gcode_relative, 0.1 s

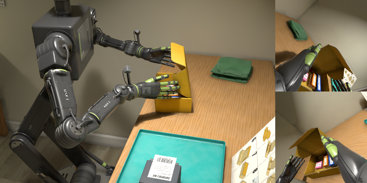R 407 4 986, 13 97 -18, 99 -14 -3, 29, tips 55 104 74, 27 143 98, 5 153 102, -17 144 98, -40 123 85. L 424 183 1005, 42 -91 3, -91 -41 10, 29, tips 55 -104 75, 27 -143 97, 4 -152 103, -18 -144 99, -40 -123 85. Base. Camera 529 -1366 1732, -13 85 -50, 99 14 -2

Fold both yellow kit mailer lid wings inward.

T1 G91 G1 X1.2 Y-3.6 Z0.9 A-0.3 B0.5 C-0.8 S30.4
T1 M100 (index) -0.1 1.2 -1.4
T2 G91 G1 X1.5 Y5.4 Z0.7 A0.0 B0.7 C0.5 S29.4
